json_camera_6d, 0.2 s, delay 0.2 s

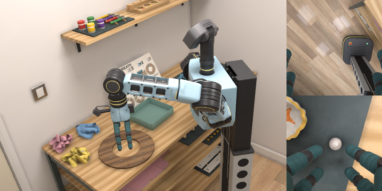R 349 -89 2351, -1 80 59, -60 47 -65, 30, tips 18 -23 131, 19 23 131, -19 23 131, -19 -23 131. L -69 140 1153, 10 84 53, -10 -52 85, 112, tips 19 66 131, 19 -66 131, -19 -66 131, -19 66 131. Base. Camera 1242, -10 -84 -53
{"right": {"position": [0.349, -0.089, 2.351], "rotation": [0.802, 0.362, -0.474, -0.597, 0.471, -0.650], "gripper": 0.030, "thumb": [0.018, -0.023, 0.131], "index": [0.019, 0.023, 0.131], "middle": [-0.019, 0.023, 0.131], "ring": [-0.019, -0.023, 0.131]}, "left": {"position": [-0.069, 0.140, 1.153], "rotation": [-0.990, 0.140, -0.028, -0.097, -0.518, 0.850], "gripper": 0.112, "thumb": [0.019, 0.066, 0.131], "index": [0.019, -0.066, 0.131], "middle": [-0.019, -0.066, 0.131], "ring": [-0.019, 0.066, 0.131]}, "base": [0.000, 0.000, 0.000]}

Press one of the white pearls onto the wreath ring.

{"right": {"position": [0.348, -0.072, 2.363], "rotation": [0.803, 0.363, -0.474, -0.597, 0.474, -0.648], "gripper": 0.030, "thumb": [0.018, -0.024, 0.131], "index": [0.019, 0.023, 0.132], "middle": [-0.019, 0.023, 0.131], "ring": [-0.019, -0.023, 0.132]}, "left": {"position": [-0.070, 0.140, 1.154], "rotation": [-0.990, 0.139, -0.028, -0.097, -0.518, 0.850], "gripper": 0.112, "thumb": [0.019, 0.066, 0.131], "index": [0.019, -0.066, 0.131], "middle": [-0.019, -0.066, 0.131], "ring": [-0.019, 0.066, 0.131]}, "base": [0.000, 0.000, 0.000]}
